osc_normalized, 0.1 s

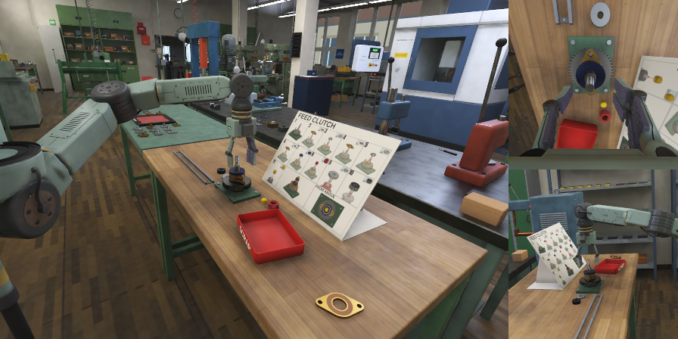R 776 156 982, 1 0 -100, 100 6 1, 68. Base. Camera 406 -575 1304, 46 80 -39, 87 -49 4

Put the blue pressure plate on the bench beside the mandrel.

[-0.010, 0.023, -0.053, 0.000, 0.000, 0.000, -0.14, 0.000, 0.000, 0.000]
